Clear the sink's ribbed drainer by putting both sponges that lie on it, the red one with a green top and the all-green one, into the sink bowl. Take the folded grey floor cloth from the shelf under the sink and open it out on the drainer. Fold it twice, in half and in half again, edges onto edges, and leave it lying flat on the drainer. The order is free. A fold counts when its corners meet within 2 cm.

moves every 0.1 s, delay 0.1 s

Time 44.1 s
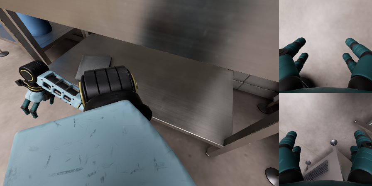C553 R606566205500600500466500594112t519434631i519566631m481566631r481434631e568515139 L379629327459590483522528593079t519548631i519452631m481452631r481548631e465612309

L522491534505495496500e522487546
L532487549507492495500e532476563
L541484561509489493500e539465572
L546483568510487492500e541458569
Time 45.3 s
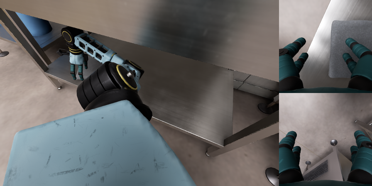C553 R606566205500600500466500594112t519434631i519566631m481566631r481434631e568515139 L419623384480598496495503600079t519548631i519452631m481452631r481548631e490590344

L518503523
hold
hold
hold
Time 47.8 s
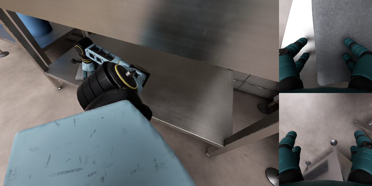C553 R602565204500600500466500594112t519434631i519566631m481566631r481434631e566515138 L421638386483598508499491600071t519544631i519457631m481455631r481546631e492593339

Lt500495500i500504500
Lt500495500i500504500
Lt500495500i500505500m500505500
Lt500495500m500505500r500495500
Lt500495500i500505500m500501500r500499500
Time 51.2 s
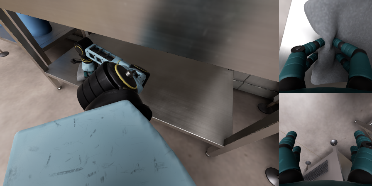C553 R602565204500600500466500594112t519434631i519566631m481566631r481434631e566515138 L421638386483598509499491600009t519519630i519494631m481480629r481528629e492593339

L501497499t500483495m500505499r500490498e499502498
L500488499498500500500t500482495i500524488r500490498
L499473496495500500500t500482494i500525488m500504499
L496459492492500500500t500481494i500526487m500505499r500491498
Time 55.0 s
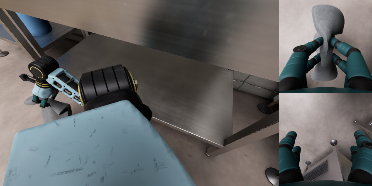C553 R606566205500600500466500594112t519434631i519566631m481566631r481434631e568515139 L389621331451587494516516597006t519513633i519491635m481487627r481517629e474615307

hold
hold
hold
R500499500 L500498500
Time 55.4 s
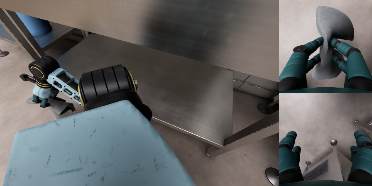C553 R606566205500600500466500594112t519434631i519566631m481566631r481434631e568515139 L389621331451587494516516597006t519513633i519491635m481487627r481517629e474615307

R500496500e500496499 L500496500e500496500
R499491500e500492499 L499491500e500491500
R499486499e500486499 L499486500e501486500
R499481499e500481499 L500482500e501481500
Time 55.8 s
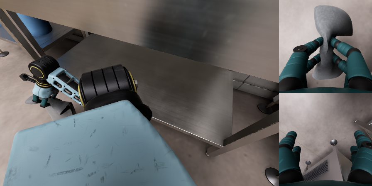C553 R606565205500600500466500594112t519434631i519566631m481566631r481434631e568514139 L389620331451587494516516597006t519513633i519491635m481487627r481517629e474613307

R500477499e500476500 L500477500e501476500
R500472500e500472500 L500472500e500473500
R500467500e500470500 L500467500e498471501
R500464500e499469501 L500464500e497470502
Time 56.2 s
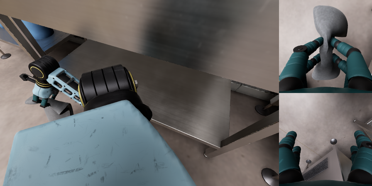C553 R604566207500600500466500594112t519434631i519566631m481566631r481434631e567515141 L387622331451587493515516598006t519513633i519491635m481487627r481517629e472614308

R500466500e499470500 L500466500e498470501
R500468500e500470500 L500467500e499470501
R500470500e500470500 L499469500e500470500
R500470499e500470500 L499470500e500470500
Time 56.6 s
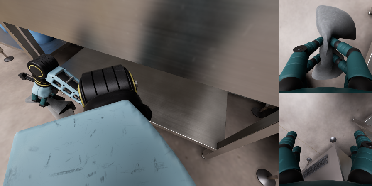C554 R607564209500600500466500594112t519434631i519566631m481566631r481434631e571513142 L390619332451587493515516598006t519513633i519491635m481487627r481517629e474613309

R499470499e500470500 L499470500e500470500
R499469499e499470500 L500470500e500470500
R499470500e500471500 L500470500e500471500
R500472500e500471500 L500472500e501472499
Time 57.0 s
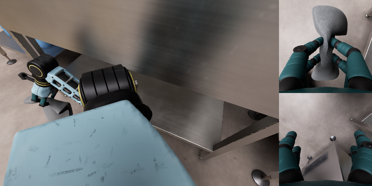C553 R606561206500600500465500594112t519434631i519566631m481566631r481434631e570510140 L389616330451587493515516598006t519513633i519491635m481487627r481517629e473610307

R500471500e500472500 L500471500e500472500
R500471500e500472500 L500471500e500472500
R500471499e500472500 L500471500e500472500
R500472500e500472500 L500472499e501472500
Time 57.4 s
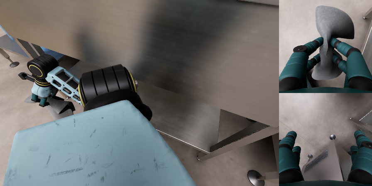C553 R613559207500600500465500594112t519434631i519566631m481566631r481434631e576509140 L395615330451587493515516598006t519513633i519491635m481487627r481517629e479609307

R500473499e500472499 L500473499e501472499
R499472500e500471500 L500471499e500471500
R499472500e500471499 L500471500e500471499
R499470500e500471500 L499470500e500471500
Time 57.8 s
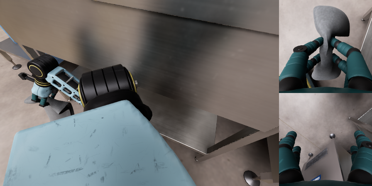C553 R605560207500600500466500594112t519434631i519566631m481566631r481434631e569509141 L388615331451587493515516598006t519513633i519491635m481487627r481517629e472609308

R500470499e500471500 L499470500e500471500
R500471499e500471500 L500471500e500471500
R500471499e500471500 L500471500e501471500
R500470500e500471500 L500470500e500471500
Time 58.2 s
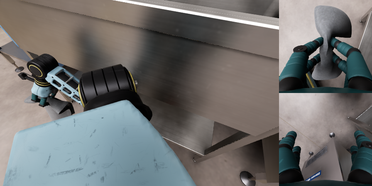C554 R606567207500600500466500594112t519434631i519566631m481566631r481434631e569517140 L389623331451587493515516598006t519513633i519491635m481487627r481517629e472617308

R500470500e500471500 L500470500e500471500
R499471500e500471500 L500471500e500471500
R499472500e500471500 L500472500e501471499
R499471500e500471500 L499471499e501471499
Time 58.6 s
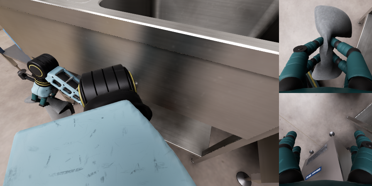C553 R603566203500600500466500594112t519434631i519566631m481566631r481434631e566515136 L386621326451587493515516598006t519513633i519491635m481487627r481517629e470615304

R500470499e500470500 L499470499e500471500
R500470499e500471500 L499470499e500471500
R500471499e500471500 L500471500e501471500
R500474500e500472499 L500474500e502471499
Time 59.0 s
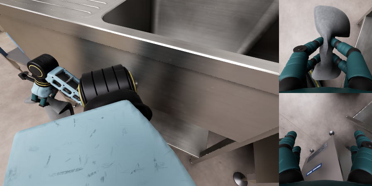C554 R604562206500600500466500594112t519434631i519566631m481566631r481434631e567512140 L387618331451587494516516597006t519513633i519491635m481487627r481517629e471612308

R499478500e500473499 L500478500e504473498
R499483500e500479499 L500483500e503479498
R499488499e500486499 L500488500e502486498
hold
